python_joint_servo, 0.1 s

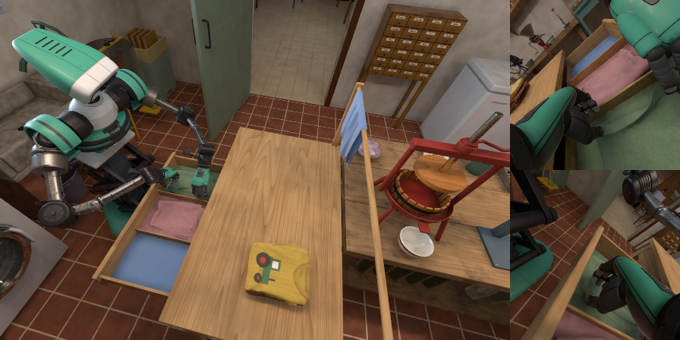R joints 68 47 -72 115 89 -62 -42, 396 -29 747, 0 2 -100, -17 98 2, 25, tips 15 27 125, 21 66 126, 4 67 125, -13 67 122, -27 69 109. L joints 65 25 -56 81 80 -63 -42, 567 -8 743, 2 -10 -99, -18 98 -10, 24, tips 15 -27 124, 21 -67 125, 4 -67 126, -12 -67 121, -28 -69 109. Torso joints 156. Base. Camera 1049 -545 1732, -22 61 -76, 92 39 5
right.servo_j([1.189, 0.821, -1.253, 2.015, 1.552, -1.081, -0.727])
right.gripper.move(0.025)
right.move_thumb(0.015, 0.027, 0.125)
right.move_index(0.021, 0.066, 0.126)
right.move_middle(0.004, 0.067, 0.125)
right.move_ring(-0.013, 0.067, 0.122)
right.move_little(-0.027, 0.069, 0.109)
left.servo_j([1.131, 0.435, -0.969, 1.417, 1.396, -1.108, -0.729])
left.gripper.move(0.024)
left.move_thumb(0.015, -0.027, 0.124)
left.move_index(0.021, -0.067, 0.125)
left.move_middle(0.004, -0.067, 0.126)
left.move_ring(-0.012, -0.067, 0.121)
left.move_little(-0.028, -0.069, 0.109)
torso.move(0.156)
base.move(0.000, 0.000, 0.000)

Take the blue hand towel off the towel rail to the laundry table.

right.servo_j([1.213, 0.852, -1.227, 2.049, 1.554, -1.099, -0.662])
right.move_thumb(0.015, 0.027, 0.124)
right.move_ring(-0.012, 0.067, 0.121)
left.servo_j([1.128, 0.447, -0.953, 1.464, 1.375, -1.085, -0.650])
left.move_index(0.021, -0.066, 0.125)
left.move_middle(0.004, -0.067, 0.125)
left.move_little(-0.028, -0.068, 0.109)
